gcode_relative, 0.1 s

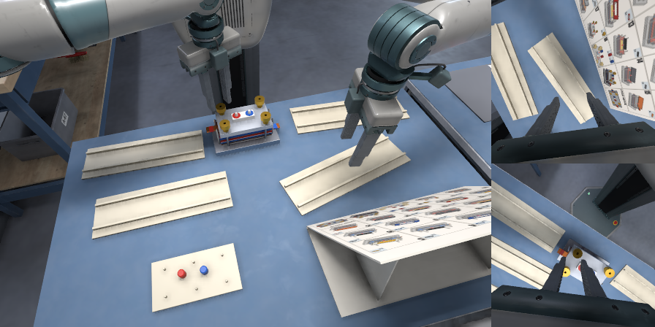R 351 5 150, 0 0 -100, -59 81 0, 37. L 498 312 129, 0 0 -100, 100 2 0, 68. Base. Camera 861 98 603, -57 -4 -82, 0 100 -5

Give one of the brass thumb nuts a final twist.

T1 G91 G1 X3.9 Y1.2 Z-0.3 A0.0 B0.0 C9.2 S36.9
